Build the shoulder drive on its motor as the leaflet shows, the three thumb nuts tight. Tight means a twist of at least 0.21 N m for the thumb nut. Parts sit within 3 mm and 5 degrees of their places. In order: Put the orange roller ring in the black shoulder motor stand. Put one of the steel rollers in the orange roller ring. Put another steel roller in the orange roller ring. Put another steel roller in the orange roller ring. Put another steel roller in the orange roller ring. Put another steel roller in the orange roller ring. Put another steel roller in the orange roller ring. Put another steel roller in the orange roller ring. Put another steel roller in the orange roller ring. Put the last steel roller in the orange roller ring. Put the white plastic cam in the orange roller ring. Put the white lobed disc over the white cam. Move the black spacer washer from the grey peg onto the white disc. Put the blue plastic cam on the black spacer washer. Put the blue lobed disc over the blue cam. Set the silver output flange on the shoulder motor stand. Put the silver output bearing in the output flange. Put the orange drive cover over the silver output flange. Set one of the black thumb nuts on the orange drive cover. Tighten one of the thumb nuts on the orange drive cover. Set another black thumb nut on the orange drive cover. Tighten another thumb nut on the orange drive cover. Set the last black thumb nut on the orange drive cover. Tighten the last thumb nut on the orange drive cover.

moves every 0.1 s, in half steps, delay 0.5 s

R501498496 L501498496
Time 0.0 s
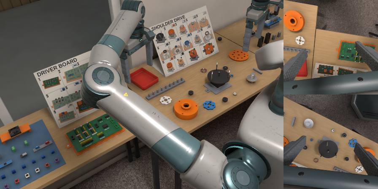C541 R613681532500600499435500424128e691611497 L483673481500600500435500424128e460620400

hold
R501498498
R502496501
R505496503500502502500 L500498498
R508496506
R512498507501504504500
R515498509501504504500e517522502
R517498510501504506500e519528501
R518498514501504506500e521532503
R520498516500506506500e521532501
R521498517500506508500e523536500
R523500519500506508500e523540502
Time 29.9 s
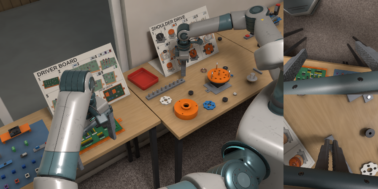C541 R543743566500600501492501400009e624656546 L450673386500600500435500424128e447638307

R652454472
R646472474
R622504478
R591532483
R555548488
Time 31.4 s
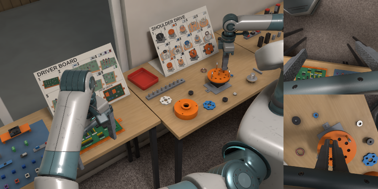C541 R593734558500600500489500401009e674663532 L450673386500600500435500424128e447638307

R501504498
R501508498
R501510498
R500512498
R500512498
R500510498
hold
R501502498
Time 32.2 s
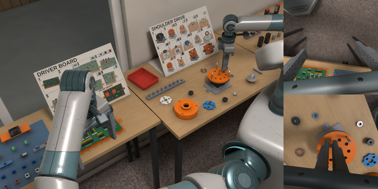C541 R594736558500600500489500401009e674663532 L450673386500600500435500424128e447638307

hold
hold
R501502498500500500510
R501502498500500500507
hold
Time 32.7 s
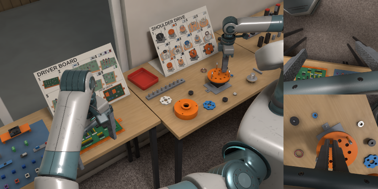C541 R593737558500600500489500401009e674663532 L450673386500600500435500424128e447638307

hold
R501486498
R501468498
R496446499
R485430500
R462430503
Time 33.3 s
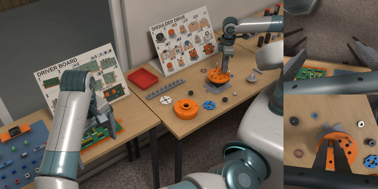C541 R593738558500600500489500401016e674663532 L450673386500600500435500424128e447638307

R427450506e430460534
R395480508e398458546
R370512510500498500500e374456550
R360536510
R356552509
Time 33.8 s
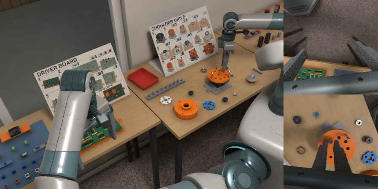C541 R592729558500600500489500401016e673662532 L450673386500600500435500424128e447638307

R356560509500498502500
R356564509
R358568511502496501500
R360570510e347518516
R374572509e362524508
